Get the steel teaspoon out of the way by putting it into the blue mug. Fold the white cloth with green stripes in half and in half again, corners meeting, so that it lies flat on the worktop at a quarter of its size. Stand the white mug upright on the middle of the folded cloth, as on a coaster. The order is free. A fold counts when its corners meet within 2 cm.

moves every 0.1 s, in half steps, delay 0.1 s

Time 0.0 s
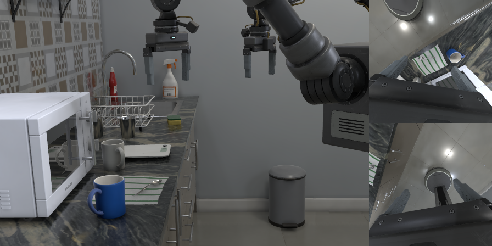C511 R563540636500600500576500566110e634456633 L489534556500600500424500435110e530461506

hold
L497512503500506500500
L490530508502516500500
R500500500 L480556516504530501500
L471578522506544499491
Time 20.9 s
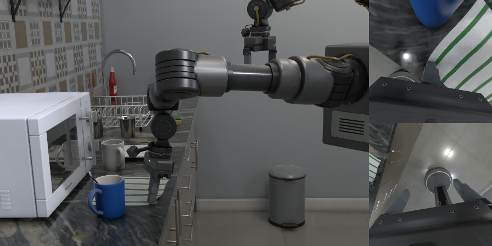C511 R563540636500600500576500565110e634456633 L474617551481598492462500593000e496523503

L495478511
L498478510
L499484506
L499492504
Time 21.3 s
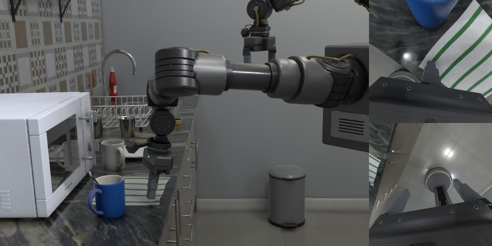C511 R563540636500600500576500565110e634456633 L473614553481598492462500593000e496522504

hold
hold
hold
L502500498500508500500
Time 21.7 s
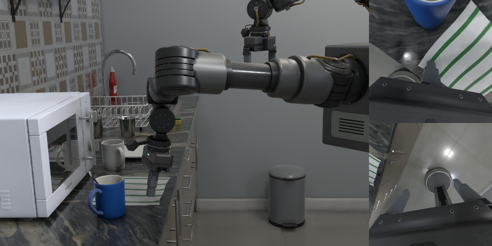C511 R563540636500600500576500565110e634456633 L473613553481598492462500593000e496521504

L505500497500516500510
L507500495500526500500
L510502494500536500518
L510502490500544500500
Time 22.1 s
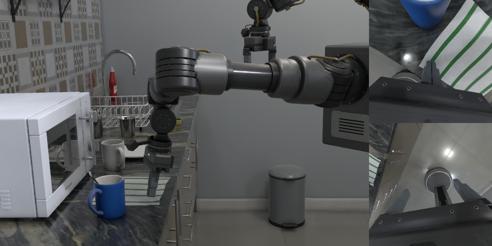C511 R563540636500600500576500565110e634456633 L474613553480598494471500596008e497522503

L512502490500548500505
L510504490502544500500
L510506494502534500500
L505510495500520500500
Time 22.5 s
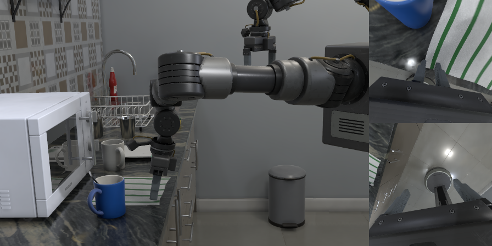C511 R563540636500600500576500565110e634456633 L476613551479598500500500600023e499524496

L502514498500510500500
L502518500
L502518500
hold
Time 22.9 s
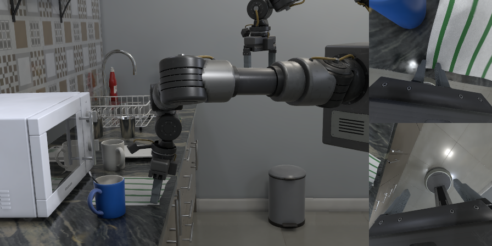C511 R563540636500600500576500565110e634456633 L476616550479598502509500600023e499526494

L500504498
hold
hold
L500504500498500500492
hold
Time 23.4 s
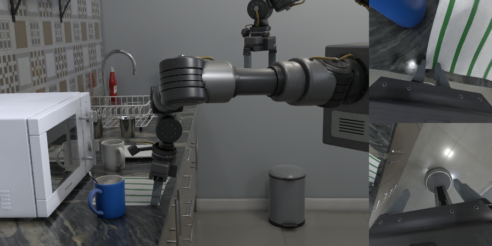C511 R563540636500600500576500565110e634456633 L476617550479598502509500600023e499526494

hold
hold
hold
hold
L500504498500500500495
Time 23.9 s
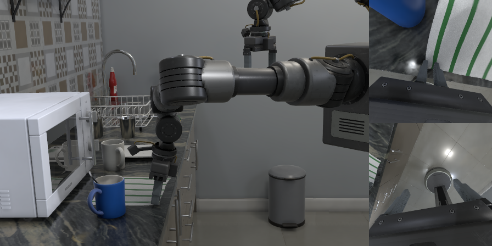C511 R563540636500600500576500565110e634456633 L476617551479598502509500600015e499526494

hold
hold
hold
L500504498500500500497
